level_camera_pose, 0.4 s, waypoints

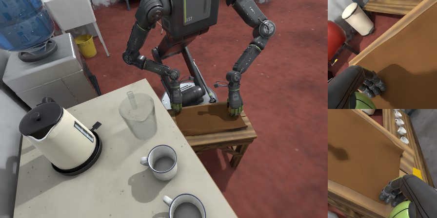R 2 876 764, 1 99 12, -3 12 -99, 45, tips 15 17 125, 21 76 125, 4 77 125, -12 78 121, -27 79 110. L 319 875 693, 0 99 13, -11 -13 99, 46, tips 15 -16 124, 21 -77 125, 4 -77 125, -13 -77 121, -27 -80 109. Camera 1375, -9 76 65, 99 12 0
R501719441501599512497512401045t500500500i500500500m500500500r500500500l500500500 L580719423500599513489487599046t500500500i500500500m500500500r500500500l500500500

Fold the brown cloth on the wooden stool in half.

R498719441501599513496513401046t500499500i501503500m501500500r499499500 L580720424499599514489486598046i500501500m500499500r500500501
